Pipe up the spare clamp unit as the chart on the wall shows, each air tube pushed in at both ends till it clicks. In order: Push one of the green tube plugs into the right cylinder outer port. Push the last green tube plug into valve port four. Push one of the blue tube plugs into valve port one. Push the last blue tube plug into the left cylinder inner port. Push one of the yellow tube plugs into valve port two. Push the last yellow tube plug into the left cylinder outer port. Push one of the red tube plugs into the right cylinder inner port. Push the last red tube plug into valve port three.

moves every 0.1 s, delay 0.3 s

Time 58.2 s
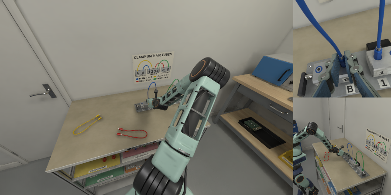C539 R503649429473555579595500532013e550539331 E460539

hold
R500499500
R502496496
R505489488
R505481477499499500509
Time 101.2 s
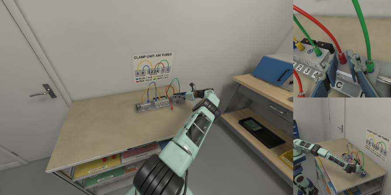C539 R566649446433549555563499578023e568588338 E460539

R517467477497501498508
R507459477494503497500
R495455478492504495500
R489455479491504495500
R487454481490505495500
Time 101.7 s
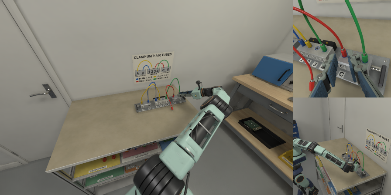C539 R574636437434552555564500577023e572568328 E460539

R485454481488506495500
R482459481487506494500
R481467482486507493500
R481480484485508493500
R482495487486509492500
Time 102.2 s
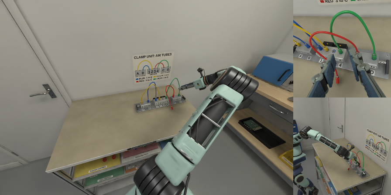C539 R569613426445566551572506570031e563540320 E460539

R483512490487509491500
R484526493488508490500
R485538496489507490500
R487547499490506489500
R489551501491506489500
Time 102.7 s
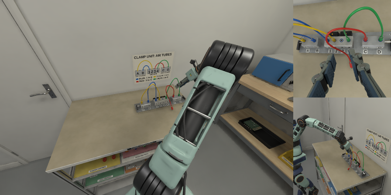C539 R559606418463584540583511554031e545522316 E460539

R490550502492505490500
R493544502493504492500
R496536503494504494500
R497528504495503496500
R498519503496503497500
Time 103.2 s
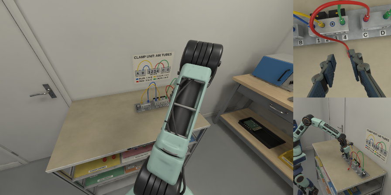C539 R552630418484595526590503543031e534525326 E460539

R499510502497502498500
R499504501
hold
hold
hold
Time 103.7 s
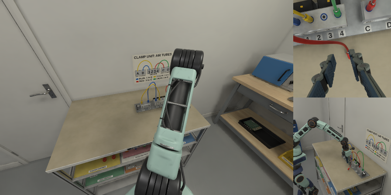C539 R551644419493598518593500537031e530532335 E460539

R503505501500497503500
R506511501499495505500
R510516502499493507500
R509516503499492508500
R508516503499492507500
R505516502499494505500
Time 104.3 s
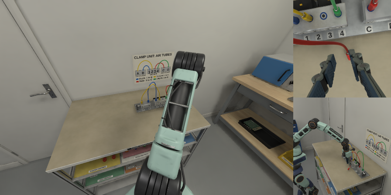C539 R552647419489598517591504541031e533534336 E460539

R503516500499496503500
R501516499
R499514499
R498511499
hold
